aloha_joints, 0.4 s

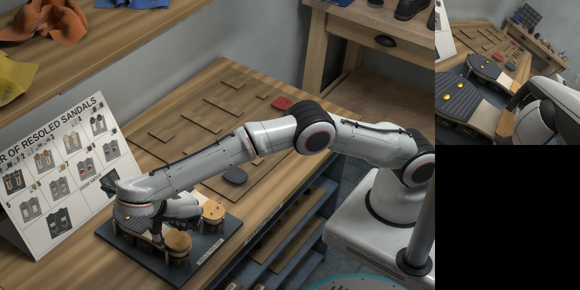R joints -56 54 55 -65 127 102, 477 462 921, 0 1 -100, 0 -100 -1, 38, tips 21 26 177, 21 105 178, 9 64 89, -14 61 80, -31 59 72. Torso joints 516. Base. Camera -233 1222 2130, 45 -60 -66, -79 -61 2
[-0.980, 0.950, 0.952, -1.133, 2.224, 1.786, 0.28, 0.021, 0.026, 0.177, 0.021, 0.105, 0.178, 0.009, 0.064, 0.089, -0.014, 0.061, 0.080, -0.031, 0.059, 0.072, 0.516, 0.000, 0.000, 0.000]

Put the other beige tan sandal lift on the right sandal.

[-0.985, 0.958, 0.957, -1.132, 2.210, 1.797, 0.30, 0.021, 0.025, 0.177, 0.021, 0.109, 0.178, 0.009, 0.064, 0.089, -0.014, 0.062, 0.079, -0.030, 0.059, 0.073, 0.516, 0.000, 0.000, 0.000]
